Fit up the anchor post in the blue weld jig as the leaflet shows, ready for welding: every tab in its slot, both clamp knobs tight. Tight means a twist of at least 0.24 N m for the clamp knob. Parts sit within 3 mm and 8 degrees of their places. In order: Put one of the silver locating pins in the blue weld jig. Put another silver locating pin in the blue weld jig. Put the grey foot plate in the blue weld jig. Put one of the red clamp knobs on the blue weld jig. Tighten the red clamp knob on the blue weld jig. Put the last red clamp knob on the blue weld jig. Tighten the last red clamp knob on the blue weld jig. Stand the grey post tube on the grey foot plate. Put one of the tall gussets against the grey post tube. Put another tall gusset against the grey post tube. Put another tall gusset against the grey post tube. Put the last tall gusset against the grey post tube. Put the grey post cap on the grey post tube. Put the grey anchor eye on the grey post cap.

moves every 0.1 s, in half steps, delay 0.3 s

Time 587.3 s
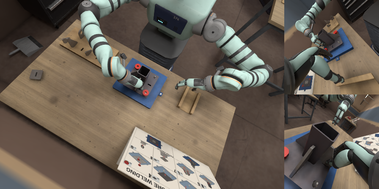C570 R515651317512598516589497454000t512533604i517545606m503546605e458611386 L574640312500600500599500483070t513502605i518419606m503419605e661620328

R500496504
hold
hold
hold
hold
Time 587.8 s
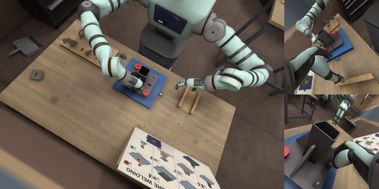C570 R515651317512598516589497454000t512533604i517545606m503546605e458611386 L574640312500600500599500483070t513502605i518419606m503419605e661620328

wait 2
R500498502
R500500502
R498500502
R498500502
R500500504
R500500504
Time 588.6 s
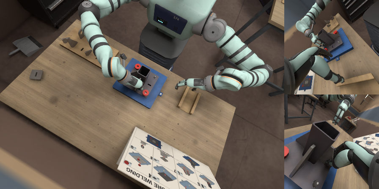C570 R515652317512598516589497454000t512533604i517545606m503546605e458611386 L574640312500600500599500483070t513502605i518419606m503419605e661620328

R498500504
R498500502
R500502502
hold
R500504502
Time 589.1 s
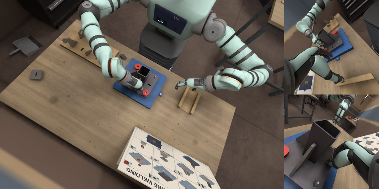C570 R514652317512598516589497454000t512533604i517545606m503546605e458612386 L574640312500600500599500483070t513502605i518419606m503419605e661620328

R500506502
hold
hold
R500498502
hold
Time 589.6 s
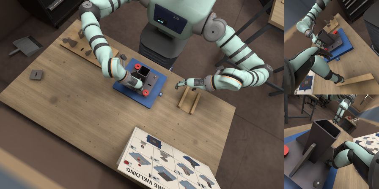C570 R515652317512598516589497454000t512533604i517545605m503546605e458612385 L574640312500600500599500483070t513502605i518419606m503419605e661620328

hold
hold
R500496504
hold
hold
hold
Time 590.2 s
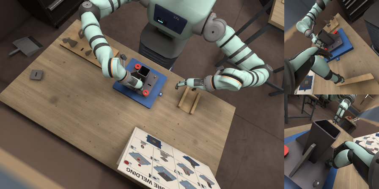C570 R515652317512598516589497454000t512533604i517545606m503546605e458612385 L574640312500600500599500483070t513502605i518419606m503419605e661620328

Rt502519492i500483492m501494497
R500498502t501509497i500492497m501497499
Rt500499500i501500500m500501500
Ri501501500
Rt500499500i500502500m499502500
Rt500499500i499502500m500502500
Rt500497500i499504500m500504500
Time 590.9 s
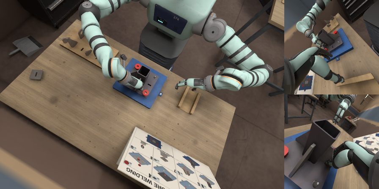C570 R515652317512598516589497454003t512531604i517546606m503546605e458612385 L574640312500600500599500483070t513502605i518419606m503419605e661620328

Rt500492500i500508500m500507500
Rt501494500i501506500m500506500
Rt501497500m501504500
hold
hold
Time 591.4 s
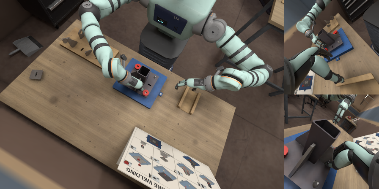C570 R515652317512598516589497454014t512526604i516552606m503552605e458612385 L574640312500600500599500483070t513502605i518419606m503419605e661620328

hold
hold
R496492500
R490482494
R484466488
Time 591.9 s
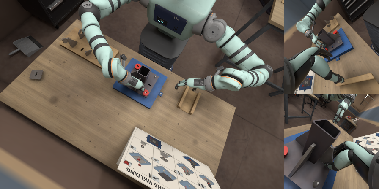C570 R515652317512598516589497454018t513524604i517554606m504555605e458612385 L574640312500600500599500483070t513502605i518419606m503419605e661620328

R478454486498498500500
R464456502498490500500
R448464520500482500500
R438472534500476500500
R436476542500474500500
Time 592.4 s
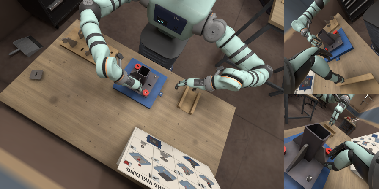C570 R509644315512598516590496457018t513524604i517555606m504555605e459607385 L574640312500600500599500483070t513502605i518419606m503419605e661620328

R436476546500474500500
R438478546502474500500
R446482542502472500500
R454486538500472500500
R466488534500470502500
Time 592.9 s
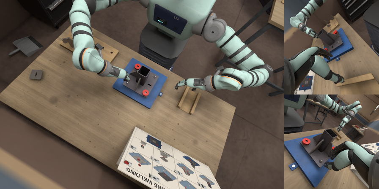C570 R490637326508598518598496482018t513524604i517555606m504555605e454602391 L574640312500600500599500483070t513502605i518419606m503419605e661620328

R472492530502468502500
R476496530502470500500
R478496530500470500500
R478496530500468502500
R478496528502468502500
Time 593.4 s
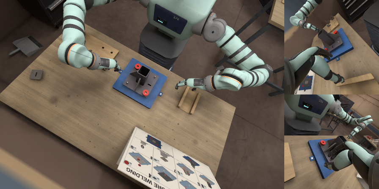C570 R482636333503598520600496507018t513524604i517555606m504555605e453598393 L574640312500600500599500483070t513502605i518419606m503419605e661620328

R480496528502470500500
R480494528500470500500
R478494528500470502500
R478496530500470502500
R478498528500470500500
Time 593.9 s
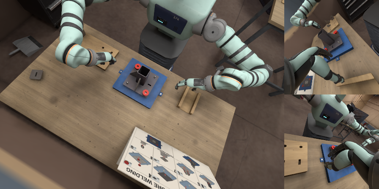C570 R475635340497598519593496536018t513524604i517555606m504555605e454594393 L574640312500600500599500483070t513502605i518419606m503419605e661620328

R478496526500468500500
R478496528500468502500
R478496528500470502500
R478496528500470500500
R480496528500470500500
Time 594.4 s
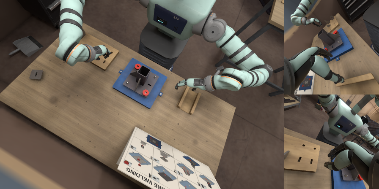C570 R469635347491598517579497562018t513524604i517555606m504555605e455588395 L574640312500600500599500483070t513502605i518419606m503419605e661620328

R480496528502470502500
R478496528502470502500
R478496526500470500500
R478496526500470500500
R480496524500470500500
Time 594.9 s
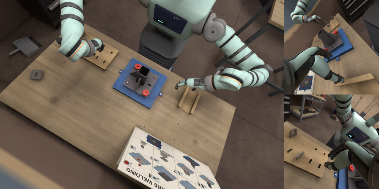C570 R462634354486598514558496582018t513524604i517555606m504555605e456581398 L574640312500600500599500483070t513502605i518419606m503419605e661620328

R480496522498470500500
R478498522498470500500
R476498520500470500500
R478500520500470500500
R478500520500470500500
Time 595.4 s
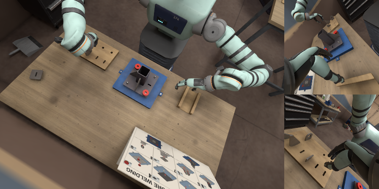C570 R456634359483598508531497595018t513524604i517555606m504555605e456576403 L574640312500600500599500483070t513502605i518419606m503419605e661620328

R478500520500470500500
R478500520498470500500
R478500520498470500500
R476498520500470500500
R476498520500470500500
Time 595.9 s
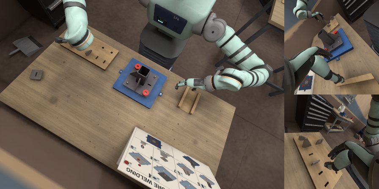C570 R450635364482598503503498600018t513524604i517555606m504555605e454573408 L574640312500600500599500483070t513502605i518419606m503419605e661620328

R476498520500470500500
R476498522500470498500
R476500522500470498500
R476500520498470500500
R476500518498470500500
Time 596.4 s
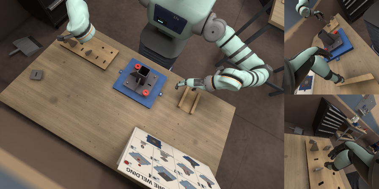C570 R442635369483598497471498596018t513524604i517555606m504555605e452570416 L574640312500600500599500483070t513502605i518419606m503419605e661620328

R478498518500470500500
R478498520500470500500
R478498520498470500500
R478500520498472500500
R478500520500472500500e482516540
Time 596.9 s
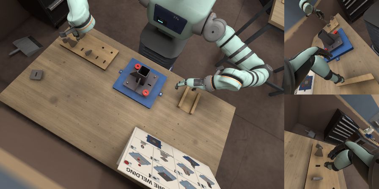C570 R436635373485598492446499584018t513524604i517555606m504555605e449569426 L574640312500600500599500483070t513502605i518419606m503419605e661620328

R476498520500470500500e480522544
R476498520500470500500e484520544
R476502520500470500500
R476516518500472498500
R478526518498478498500
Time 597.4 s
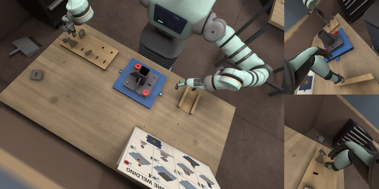C570 R429636378489598487423500563018t513524604i517555606m504555605e444573439 L574640312500600500599500483070t513502605i518419606m503419605e661620328

R482528514498484500500e486530524
R486522510500490502500e488524512
R492512506
R500500504500498500500
hold
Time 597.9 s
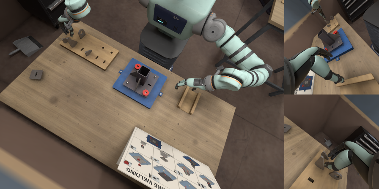C570 R424642381492598485413500550018t513524604i517555606m504555605e441580448 L574640312500600500599500483070t513502605i518419606m503419605e661620328

hold
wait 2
R500498500
hold
hold
R502496502
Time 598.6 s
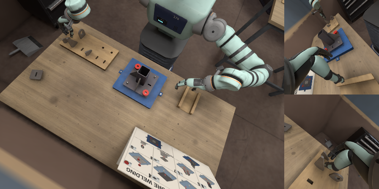C570 R424643382492599485413500549018t513524604i517555606m504555605e441580448 L574640312500600500599500483070t513502605i518419606m503419605e661620328

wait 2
R500500502
R500504502
R500506502
R502508502
R502508502
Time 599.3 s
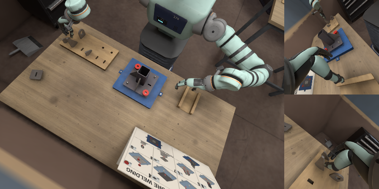C570 R424644381492599485413500549018t513524604i517555606m504555605e441580448 L574640312500600500599500483070t513502605i518419606m503419605e661620328

R500508502
R500508504
R500508504
R500508502
R500508502
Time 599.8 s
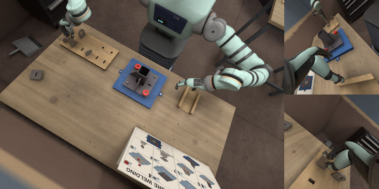C570 R424647381492599485413500549018t513524604i517555606m504555605e440581447 L574640312500600500599500483070t513502605i518419606m503419605e661620328

R500508502
R500508502
R502508502
R502508502
R500508502
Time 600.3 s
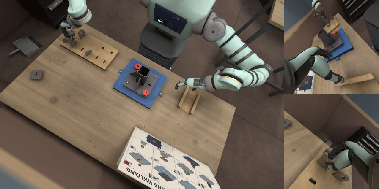C570 R424650381492599485413500549018t513524604i517555606m504555605e440582446 L574640312500600500599500483070t513502605i518419606m503419605e661620328

R500508502
R502508502
R502508502
R502508502
R500508502
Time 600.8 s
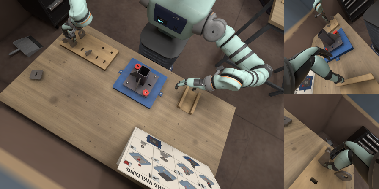C570 R424653381492599485413500549018t513524604i517555606m504555605e439583445 L574640312500600500599500483070t513502605i518419606m503419605e661620328

R500508502
R500508504
R502506502
hold
hold
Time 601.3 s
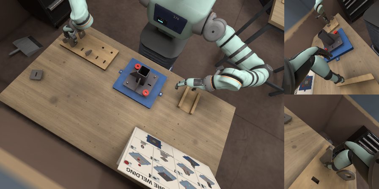C570 R424656382492599485413500549018t513524604i517555606m504555605e439584445 L574640312500600500599500483070t513502605i518419606m503419605e661620328

hold
Rt500505500i500493499m500495500
hold
Rt500505500i500494500m500495500
Rt500505500i500495500m500495500
Rt500504500i500495500m500495500
Rt500505500i500494500m500495500
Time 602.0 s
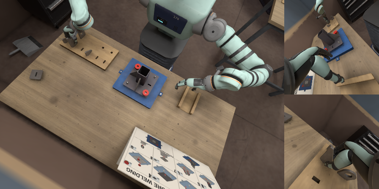C570 R424657381492599485413500549009t513528605i517549605m504551605e439584444 L574640312500600500599500483070t513502605i518419606m503419605e661620328

Rt500500499i500499500m500495500
Rt500506498i500496498m500499499
R500498502t501516494i499490495m500497497
Rt503524490i499485493m500495496
Rt503525488i499484492m500493496
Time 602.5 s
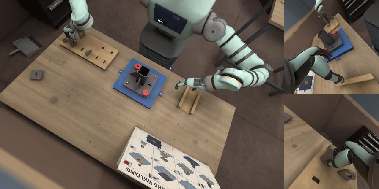C570 R424657381492599485413500549004t513529605i517545606m504545606e439584444 L574640312500600500599500483070t513502605i518419606m503419605e661620328

Rt503524489
hold
hold
R500488502
R500478502
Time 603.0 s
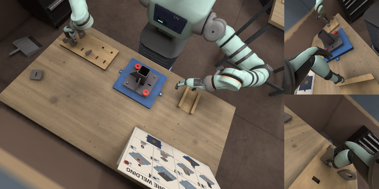C570 R424657381492599485413500549000t512532604i517545605m503546605e439584444 L574640312500600500599500483070t513502605i518419606m503419605e661620328

R502462502
R504450504500502500500
R506446504
R510448504500504500500
R522458502500512500500
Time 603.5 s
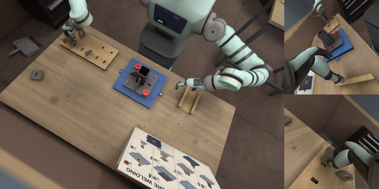C570 R424651381492599485413501549000t512532604i517545605m503546605e440582447 L574640312500600500599500483070t513502605i518419606m503419605e661620328

R534470502500520502500
R540478502500522500500
R544480502500522500500
R546480504500522500500
R544480504502524500500
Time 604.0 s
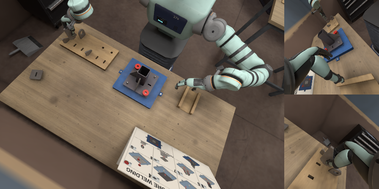C570 R430641382490598485419500559000t512532604i517545605m503546605e442578445 L574640312500600500599500483070t513502605i518419606m503419605e661620328

R540480504502522500500
R536482502500520498500
R528486502500516498500
R518490504500510500500
hold
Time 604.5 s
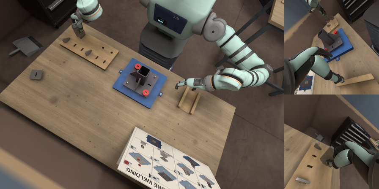C570 R441636382487598488433500574000t512532604i517545605m503546605e444574438 L574640312500600500599500483070t513502605i518419606m503419605e661620328

hold
hold
B504500500
B515500500
B527500500
